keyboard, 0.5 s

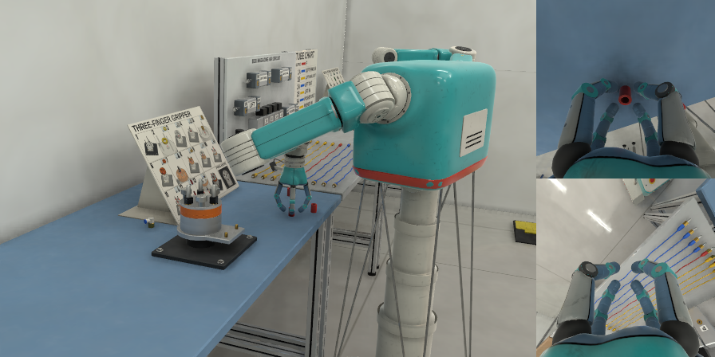R 404 309 1978, 0 100 0, -91 0 40, 26, tips 0 -20 123, 20 0 123, 0 20 123, -20 0 123. L 86 511 1553, 0 100 0, 6 0 100, 33, tips 0 23 123, 23 0 124, 0 -24 123, -24 0 123. Base. Camera 536, 1 26 96, 100 -3 0

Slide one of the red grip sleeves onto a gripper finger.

L> x17 thumb 0 -7 0 index -7 0 0 middle 0 6 0 ring 6 0 0
